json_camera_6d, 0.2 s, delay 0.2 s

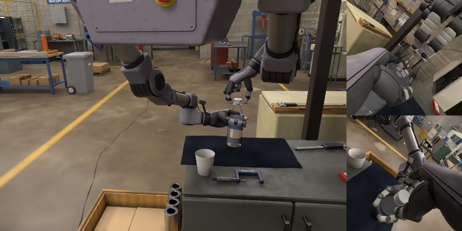R 263 -61 1081, -1 95 31, -100 -2 4, 44, tips 15 18 124, 23 76 125, 5 76 125, -11 40 65, -27 38 59. L 284 25 1088, 79 32 -52, -61 29 -74, 23, tips 16 -27 121, 22 -68 124, 5 -62 124, -13 -70 121, -35 -81 109. Base. Camera 515, -3 -94 -34
{"right": {"position": [0.263, -0.061, 1.081], "rotation": [-0.049, 0.306, -0.951, -0.999, -0.023, 0.044], "gripper": 0.044, "thumb": [0.015, 0.018, 0.124], "index": [0.023, 0.076, 0.125], "middle": [0.005, 0.076, 0.125], "ring": [-0.011, 0.040, 0.065], "little": [-0.027, 0.038, 0.059]}, "left": {"position": [0.284, 0.025, 1.088], "rotation": [0.088, -0.901, -0.425, -0.609, 0.289, -0.739], "gripper": 0.023, "thumb": [0.016, -0.027, 0.121], "index": [0.022, -0.068, 0.124], "middle": [0.005, -0.062, 0.124], "ring": [-0.013, -0.070, 0.121], "little": [-0.035, -0.081, 0.109]}, "base": [0.000, 0.000, 0.000]}

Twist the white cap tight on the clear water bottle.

{"right": {"position": [0.262, -0.062, 1.080], "rotation": [0.512, 0.270, -0.815, -0.859, 0.160, -0.487], "gripper": 0.033, "thumb": [0.015, 0.023, 0.124], "index": [0.023, 0.071, 0.125], "middle": [0.005, 0.071, 0.125], "ring": [-0.012, 0.040, 0.065], "little": [-0.027, 0.038, 0.059]}, "left": {"position": [0.283, 0.026, 1.088], "rotation": [0.090, -0.902, -0.422, -0.610, 0.285, -0.739], "gripper": 0.008, "thumb": [0.019, -0.060, 0.110], "index": [0.020, -0.047, 0.118], "middle": [0.005, -0.055, 0.121], "ring": [-0.013, -0.065, 0.120], "little": [-0.034, -0.077, 0.109]}, "base": [0.000, 0.000, 0.000]}
